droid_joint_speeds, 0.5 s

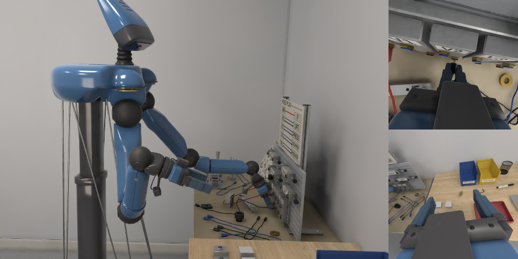R joints 72 9 139 69 -103 -33, 376 -468 403, 92 13 -37, 14 -99 0, 94. L joints 3 34 54 2 -60 -3, 735 246 68, 47 0 -88, 1 -100 0, 14. Torso joints 725. Base. Camera 342 -1674 785, -1 99 -17, 100 1 3

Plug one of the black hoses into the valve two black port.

[-0.01, 0.00, 0.00, -0.01, 0.00, 0.00, 0.00, 0.00, 0.08, -0.14, 0.00, 0.06, 0.00, 1.00, 0.000, 0.000, 0.000, 0.000]
